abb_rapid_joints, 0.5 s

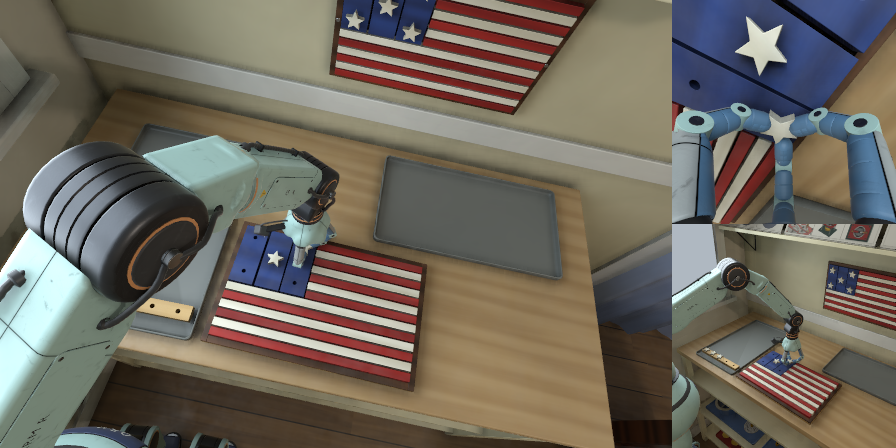R joints 27 51 83 1 43 -23, 507 -273 869, -3 -1 -100, 99 -10 -2, 19, tips 0 -21 133, 11 8 132, -15 8 132. Torso joints 319. Base. Camera 160 -308 1647, 47 -3 -88, 14 -99 10
MoveAbsJ [27.4,51.2,83.3,1.3,43.0,-22.6], vmax, fine, tool0;
g_MoveTo 18.7;
Set_thumb [0.0,-21.4,132.8];
Set_index [11.3,7.6,132.1];
Set_middle [-14.9,8.2,132.0];
Set_torso [319.5];
Set_base [0.0,0.0,0.0];

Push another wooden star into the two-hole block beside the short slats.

MoveAbsJ [27.5,51.3,83.6,1.4,42.6,-22.6], vmax, fine, tool0;
g_MoveTo 19.0;
Set_thumb [0.0,-22.4,132.8];
Set_index [11.8,8.3,131.7];
Set_middle [-16.0,8.7,132.4];
Set_base [0.1,0.1,0.0];
